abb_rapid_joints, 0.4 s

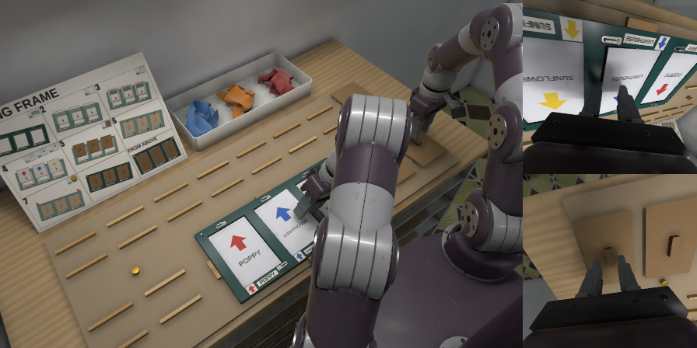R joints 36 24 25 91 0 40 -38, 388 -429 68, -1 1 -100, -2 100 1, 30. L joints -48 31 20 97 -33 44 73, 372 -32 47, 20 35 -92, -1 94 35, 30. Torso joints 655. Base. Camera -20 348 849, 53 -35 -78, -57 -82 -2
T_ROB_R: MoveAbsJ [36.3,24.1,25.5,90.8,0.3,40.1,-37.7], vmax, fine, tool0;
T_ROB_R: g_MoveTo 29.7;
T_ROB_L: MoveAbsJ [-48.1,31.5,19.8,97.3,-32.8,44.2,73.2], vmax, fine, tool0;
T_ROB_L: g_MoveTo 29.5;
Set_torso [654.6];
Set_base [0.0,0.0,0.0];

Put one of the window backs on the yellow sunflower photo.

T_ROB_L: MoveAbsJ [-48.9,31.1,18.7,96.5,-31.3,46.0,72.0], vmax, fine, tool0;
Set_base [-0.1,0.0,0.0];
